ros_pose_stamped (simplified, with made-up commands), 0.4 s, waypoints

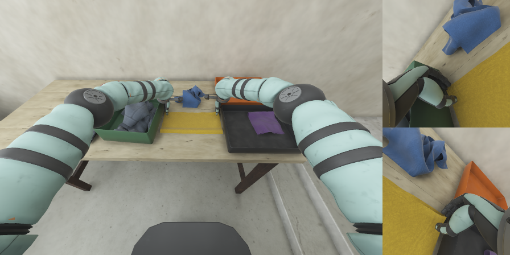R 698 -146 822, -20 5 -98, 96 -20 -21, 23, tips 13 21 104, 18 57 105, 4 57 105. L 699 136 823, -17 7 -98, -97 -19 16, 26, tips 12 -21 105, 18 -57 105, 4 -61 105. Base. Head 0 40. Camera 170 0 1319, 64 0 -77, 0 -100 0
right_pose: {position: {x: 0.6978, y: -0.1457, z: 0.8220}, orientation: {x: -0.773, y: -0.626, z: 0.064, w: 0.083}}
right_gripper: {position: 0.0231}
right_thumb: {thumb_x: 0.0128, thumb_y: 0.0213, thumb_z: 0.1041}
right_index: {index_x: 0.0176, index_y: 0.0571, index_z: 0.1053}
right_middle: {middle_x: 0.0036, middle_y: 0.0570, middle_z: 0.1053}
left_pose: {position: {x: 0.6988, y: 0.1360, z: 0.8232}, orientation: {x: 0.765, y: -0.637, z: -0.088, w: 0.030}}
left_gripper: {position: 0.0255}
left_thumb: {thumb_x: 0.0125, thumb_y: -0.0210, thumb_z: 0.1046}
left_index: {index_x: 0.0175, index_y: -0.0572, index_z: 0.1048}
left_middle: {middle_x: 0.0036, middle_y: -0.0611, middle_z: 0.1047}
base: {forward: 0.0000, left: 0.0000, turn_left: 0.000}
head: {pan: 0.000, tilt: 0.699}

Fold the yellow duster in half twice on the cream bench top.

right_pose: {position: {x: 0.6994, y: -0.1439, z: 0.8297}, orientation: {x: -0.766, y: -0.637, z: 0.053, w: 0.066}}
right_gripper: {position: 0.0234}
right_thumb: {thumb_x: 0.0127, thumb_y: 0.0213, thumb_z: 0.1041}
right_index: {index_x: 0.0181, index_y: 0.0573, index_z: 0.1054}
right_middle: {middle_x: 0.0036, middle_y: 0.0572, middle_z: 0.1048}
left_pose: {position: {x: 0.7002, y: 0.1359, z: 0.8299}, orientation: {x: 0.759, y: -0.647, z: -0.080, w: 0.016}}
left_gripper: {position: 0.0236}
left_thumb: {thumb_x: 0.0124, thumb_y: -0.0213, thumb_z: 0.1038}
left_index: {index_x: 0.0175, index_y: -0.0573, index_z: 0.1048}
left_middle: {middle_x: 0.0037, middle_y: -0.0579, middle_z: 0.1053}
